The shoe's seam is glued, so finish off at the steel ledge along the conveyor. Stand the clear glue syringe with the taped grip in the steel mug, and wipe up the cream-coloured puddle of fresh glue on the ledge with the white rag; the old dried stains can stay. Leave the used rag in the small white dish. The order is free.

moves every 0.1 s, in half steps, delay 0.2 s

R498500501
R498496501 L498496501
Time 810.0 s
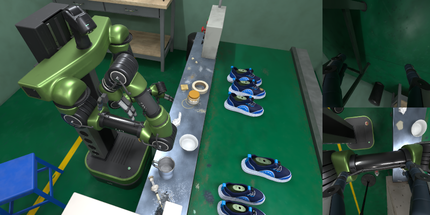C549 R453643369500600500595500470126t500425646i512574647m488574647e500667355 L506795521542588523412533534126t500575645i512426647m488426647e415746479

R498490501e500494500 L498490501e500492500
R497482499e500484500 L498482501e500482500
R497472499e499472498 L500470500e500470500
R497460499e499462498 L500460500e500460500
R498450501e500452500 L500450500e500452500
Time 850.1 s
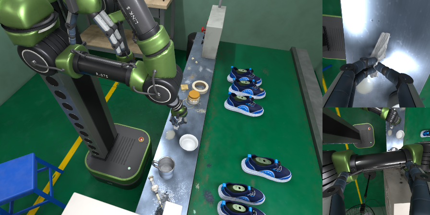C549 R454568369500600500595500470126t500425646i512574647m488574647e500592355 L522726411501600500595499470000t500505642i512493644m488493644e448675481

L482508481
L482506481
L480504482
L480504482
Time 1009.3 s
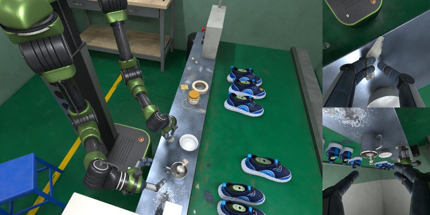C549 R491684323565557550439500579079t500451645i512548647m488548646e408675385 L510726393509599508576488563004t500511645i512490647m488490646e456669456

L492500496500520500500i500499500
L492502496500522500500
L492500496500522500500
L492500496500522500500m500498501
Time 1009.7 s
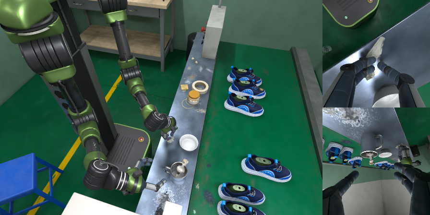C549 R491684324565557550439500579079t500451645i512548647m488548646e408675385 L509726391510599507583488554003t500511645i512491646m488491646e455670458

L494500494500520500500i500498501
L494500494499520498500
L494500494499520498500i500498501
L492502496500520500500
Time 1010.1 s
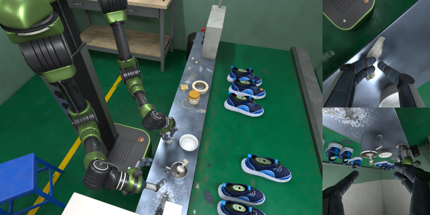C549 R491684324565557550439500579079t500451645i512548647m488548646e408675385 L509726390511599506588488545003t500511645i512491646m488491646e454670459

L492500496500522500500i500498501m500497501
L494500494500522500500
L494500494500522500500i500497501
L494500494500520500500
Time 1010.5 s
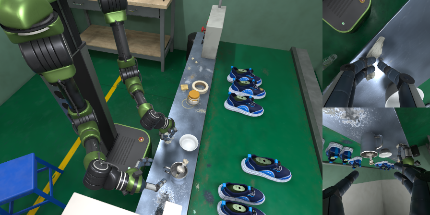C549 R491684324565557550439500579079t500451645i512548647m488548646e408675385 L508726389512599505593488535003t500511645i512491646m488491646e453671461

L494502494500520500500
L491502494497520499500m500497501
L491500494497522499500
L493500493497522499500
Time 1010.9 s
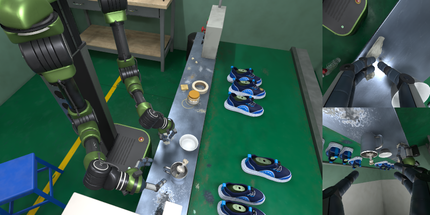C549 R491684324565557550439500579079t500451645i512548647m488548646e408675385 L507726388512599503596487523004t500511645i512490646m488490646e452671463

L494500494500522500500
L494500494500520500500
Li500498501
hold
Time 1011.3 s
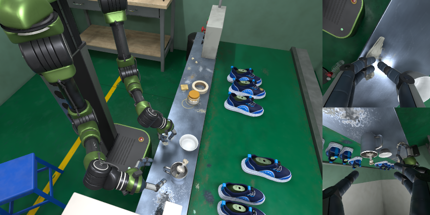C549 R491684324565557550439500579079t500451645i512548647m488548646e408675385 L506726387512599501598487513004t500511645i512490646m488490646e451672465

hold
hold
L498496501
L498494501
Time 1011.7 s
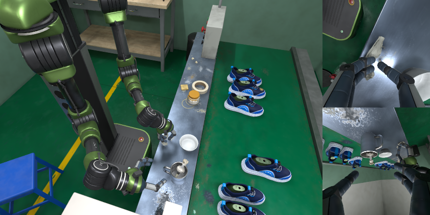C549 R491684324565557550439500579079t500451645i512548647m488548646e408675385 L506726386513599501599487509004t500511645i512490646m488490647e451672465

Li500498501m500498501
Li500500501m500500501
L499496503i500501500m500502500
Li500502499m500502499
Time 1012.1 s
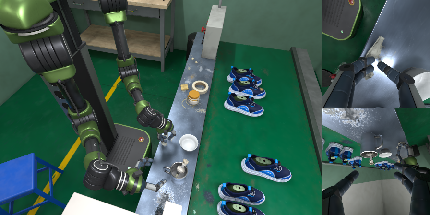C549 R491684323565557550439500579079t500451645i512548647m488548646e408675385 L506725386512599501599488509006t500511645i512488647m488488647e451672465

hold
hold
hold
hold
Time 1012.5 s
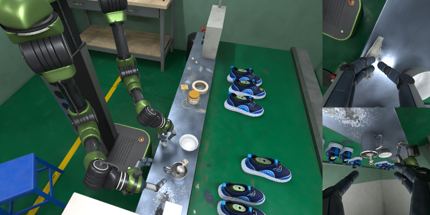C549 R491684324565557550439500579079t500451645i512548647m488548646e408675385 L506725386512599501599488509004t500511645i512490647m488490647e451672465

hold
hold
hold
hold
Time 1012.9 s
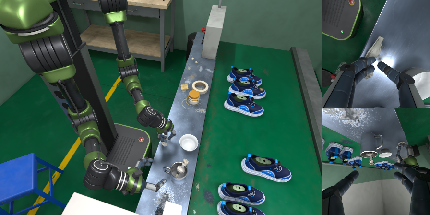C549 R491684324565557550439500579079t500451645i512548647m488548646e408675385 L506725386512599501599488509004t500511645i512490647m488490647e451672465

hold
hold
hold
hold
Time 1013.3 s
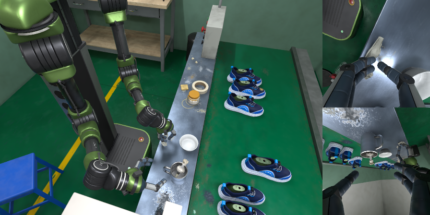C549 R491684324565557550439500579079t500451645i512548647m488548646e408675385 L506725386512599501599488509004t500511645i512490647m488490647e451672465

hold
hold
hold
hold
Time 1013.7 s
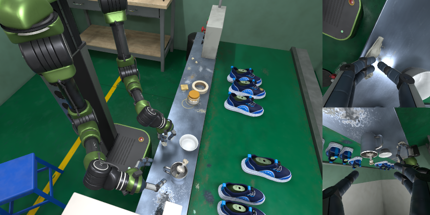C549 R491684324565557550439500579079t500451645i512548647m488548646e408675385 L506725386512599501599487509004t500511645i512490647m488490647e451672465

hold
hold
hold
hold
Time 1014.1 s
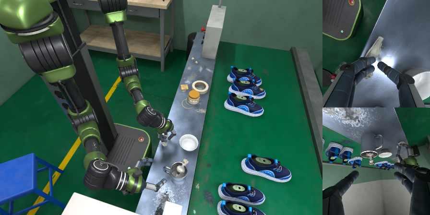C549 R491684324565557550439500579079t500451645i512548647m488548646e408675385 L506725386512599501599487509004t500511645i512490647m488490647e451672465

hold
hold
hold
hold
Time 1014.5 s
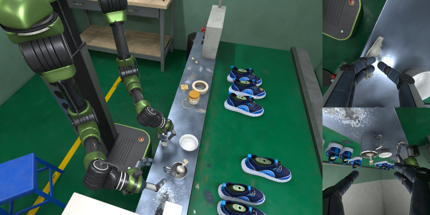C549 R491684324565557550439500579079t500451645i512548647m488548646e408675385 L506725386512599501599487509004t500511645i512490647m488490647e451672465

hold
hold
hold
hold
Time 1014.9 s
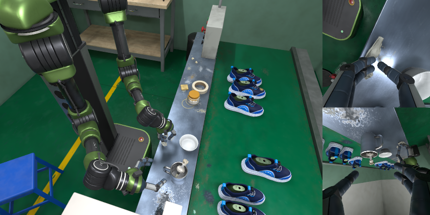C549 R491684324565557550439500579079t500451645i512548647m488548646e408675385 L506725386512599501599487509004t500511645i512490647m488490647e451672465

hold
hold
hold
hold
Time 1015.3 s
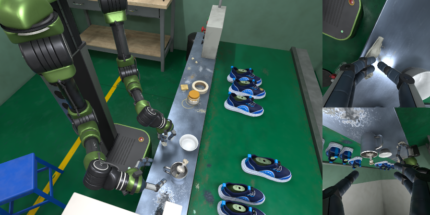C549 R491684324565557550439500579079t500451645i512548647m488548646e408675385 L506725386512599501599487509004t500511645i512490647m488490647e451672465

hold
hold
hold
hold
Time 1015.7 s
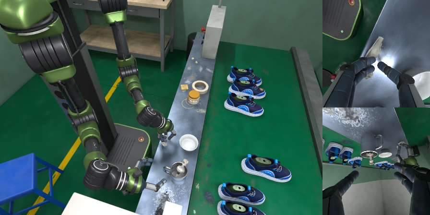C549 R491684324565557550439500579079t500451645i512548647m488548646e408675385 L506725386512599501599487509004t500511645i512490647m488490647e451672465

hold
hold
hold
hold
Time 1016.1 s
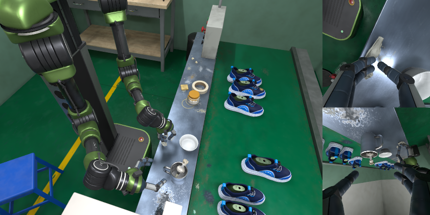C549 R491684324565557550439500579079t500451645i512548647m488548646e408675385 L506725386512599501599488509004t500511645i512490647m488490647e451672465

hold
hold
hold
hold
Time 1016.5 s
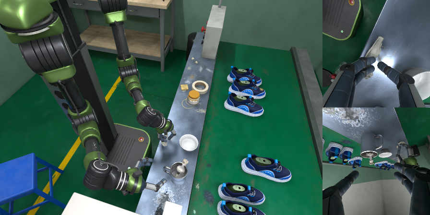C549 R491684324565557550439500579079t500451645i512548647m488548646e408675385 L506725386512599501599487509004t500511645i512490647m488490647e451672465

hold
hold
hold
hold
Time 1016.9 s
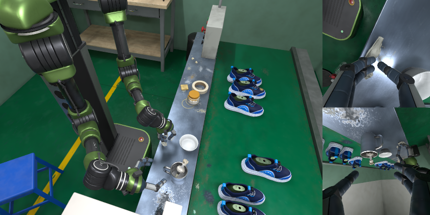C549 R491684324565557550439500579079t500451645i512548647m488548646e408675385 L506725386512599501599487509004t500511645i512490647m488490647e451672465

hold
hold
hold
hold
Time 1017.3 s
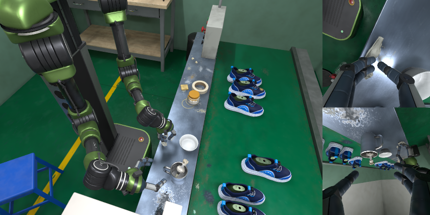C549 R491684324565557550439500579079t500451645i512548647m488548646e408675385 L506725386512599501599487509004t500511645i512490647m488490647e451672465

hold
hold
hold
hold
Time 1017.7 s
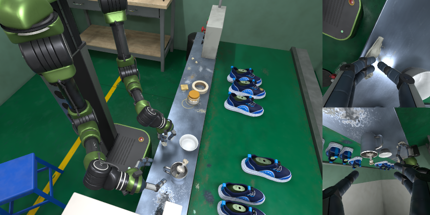C549 R491684324565557550439500579079t500451645i512548647m488548646e408675385 L506725386512599501599487509004t500511645i512490647m488490647e451672465

hold
hold
hold
hold
